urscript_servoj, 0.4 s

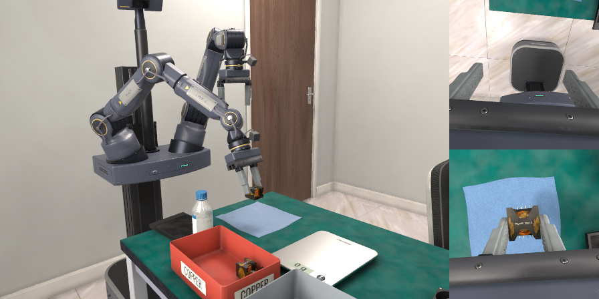R joints -30 64 -10 69 -32 36 46, 640 30 109, 42 0 -91, 2 -100 0, 40. L joints -19 15 4 90 -19 84 27, 420 148 355, 0 0 -100, 0 -100 0, 110. Torso joints 461. Camera 1345 -614 431, -78 59 -20, 61 79 -3
servoj([-0.5269, 1.1246, -0.1821, 1.2048, -0.5620, 0.6291, 0.8007]) # right
rq_move(163) # right
servoj([-0.3395, 0.2586, 0.0649, 1.5731, -0.3395, 1.4598, 0.4668]) # left
rq_move(0) # left
set_torso([0.461])

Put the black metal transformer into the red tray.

servoj([-0.3287, 1.0425, -0.1169, 1.1557, -0.5372, 0.6674, 0.5637]) # right
rq_move(187) # right
